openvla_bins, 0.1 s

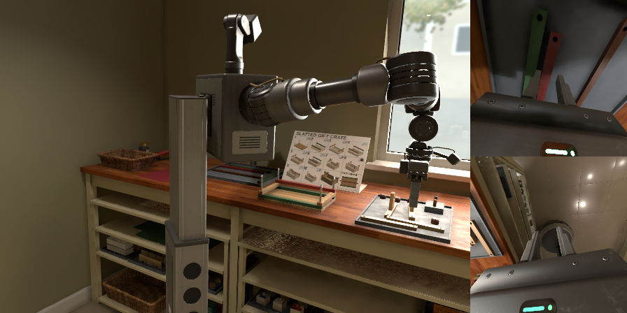R 502 125 1034, -3 98 19, -42 16 -89, 33. L 110 42 2179, -3 98 19, -53 15 -84, 31. Base. Camera 515, 3 -98 -19

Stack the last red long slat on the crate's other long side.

128 128 128 128 128 128 76 128 134 129 128 128 128 73 128 128 128
